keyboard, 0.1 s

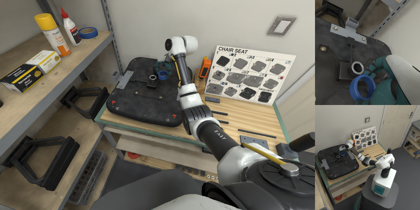R 35 474 608, -2 100 1, -74 -2 67, 49, tips 15 14 124, 24 78 126, 6 78 125, -10 43 56, -22 42 50. Base. Head -20 50. Camera 677, 0 78 63, 100 0 0

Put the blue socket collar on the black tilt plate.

> a13 f2 w6 q3 x15
